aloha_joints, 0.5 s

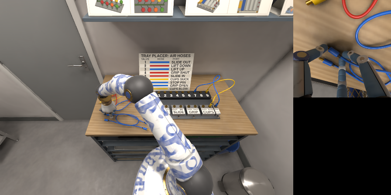R joints -36 52 13 80 -12 47 152, 458 399 17, 1 5 -100, -17 -98 -5, 28, tips 0 -48 147, 8 4 147, -8 4 147. Torso joints 593. Base. Head 0 50. Camera 17 151 733, 64 0 -77, 0 -100 0
[-0.631, 0.913, 0.229, 1.392, -0.210, 0.820, 2.654, 0.20, 0.000, -0.048, 0.147, 0.008, 0.004, 0.147, -0.008, 0.004, 0.147, 0.593, 0.000, 0.000, 0.000, 0.000, 0.873]

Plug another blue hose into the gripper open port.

[-0.323, 0.859, 0.471, 1.660, -0.113, 0.457, 2.316, 0.19, 0.000, -0.049, 0.146, 0.007, 0.004, 0.147, -0.007, 0.004, 0.147, 0.593, 0.000, 0.000, 0.000, 0.000, 0.873]
